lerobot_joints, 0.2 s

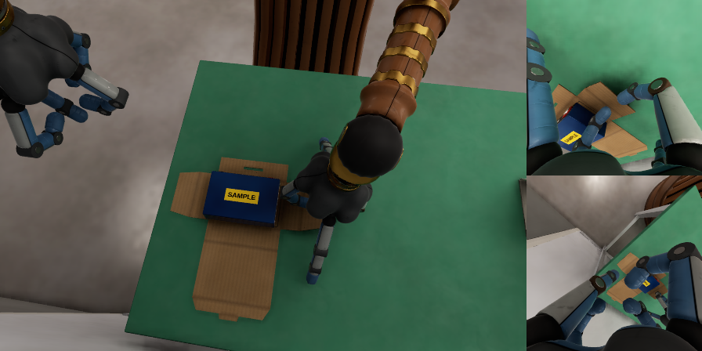R joints 61 79 -117 107 71 -68 -38, 593 -329 264, 0 0 -100, 0 100 0, 15, tips 0 0 179, 34 0 132, 0 34 132, -34 0 132. L joints -5 13 -12 72 10 -82 -74, 613 68 26, 0 -13 -99, -1 99 -13, 23, tips 0 21 162, 144 0 159, 0 -22 163, -146 0 157. Torso joints 659. Base. Camera 832 14 708, -37 -9 -93, -16 99 -3
{"right_j1.pos": 60.7, "right_j2.pos": 79.3, "right_j3.pos": -116.7, "right_j4.pos": 106.6, "right_j5.pos": 70.8, "right_j6.pos": -68.2, "right_j7.pos": -37.8, "right_grip.pos": 8, "right_thumb_x.pos": 0.0, "right_thumb_y.pos": -0.1, "right_thumb_z.pos": 179.0, "right_index_x.pos": 34.1, "right_index_y.pos": 0.1, "right_index_z.pos": 132.1, "right_middle_x.pos": 0.1, "right_middle_y.pos": 34.3, "right_middle_z.pos": 132.4, "right_ring_x.pos": -34.2, "right_ring_y.pos": 0.0, "right_ring_z.pos": 132.1, "left_j1.pos": -5.3, "left_j2.pos": 12.7, "left_j3.pos": -11.6, "left_j4.pos": 72.0, "left_j5.pos": 9.9, "left_j6.pos": -81.9, "left_j7.pos": -74.0, "left_grip.pos": 12, "left_thumb_x.pos": 0.0, "left_thumb_y.pos": 20.8, "left_thumb_z.pos": 161.9, "left_index_x.pos": 144.0, "left_index_y.pos": 0.2, "left_index_z.pos": 159.4, "left_middle_x.pos": 0.0, "left_middle_y.pos": -21.9, "left_middle_z.pos": 162.6, "left_ring_x.pos": -146.0, "left_ring_y.pos": 0.4, "left_ring_z.pos": 157.2, "t1.pos": 658.7, "forward.pos": 0.0, "left.pos": 0.0, "turn_left.pos": 0.0}

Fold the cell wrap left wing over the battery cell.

{"right_j1.pos": 60.7, "right_j2.pos": 79.3, "right_j3.pos": -116.7, "right_j4.pos": 106.6, "right_j5.pos": 70.8, "right_j6.pos": -68.1, "right_j7.pos": -37.8, "right_grip.pos": 8, "right_thumb_x.pos": 0.0, "right_thumb_y.pos": -0.7, "right_thumb_z.pos": 178.3, "right_index_x.pos": 33.9, "right_index_y.pos": 0.1, "right_index_z.pos": 132.2, "right_middle_x.pos": 0.2, "right_middle_y.pos": 34.4, "right_middle_z.pos": 132.3, "right_ring_x.pos": -33.9, "right_ring_y.pos": 0.0, "right_ring_z.pos": 132.2, "left_j1.pos": -5.5, "left_j2.pos": 12.7, "left_j3.pos": -11.7, "left_j4.pos": 73.1, "left_j5.pos": 10.0, "left_j6.pos": -82.9, "left_j7.pos": -73.6, "left_grip.pos": 11, "left_thumb_x.pos": 0.0, "left_thumb_y.pos": 18.2, "left_thumb_z.pos": 161.0, "left_index_x.pos": 146.5, "left_index_y.pos": 0.2, "left_index_z.pos": 157.0, "left_middle_x.pos": 0.0, "left_middle_y.pos": -22.1, "left_middle_z.pos": 162.5, "left_ring_x.pos": -146.1, "left_ring_y.pos": 0.4, "left_ring_z.pos": 157.1, "t1.pos": 658.7, "forward.pos": 0.0, "left.pos": -0.1, "turn_left.pos": 0.0}
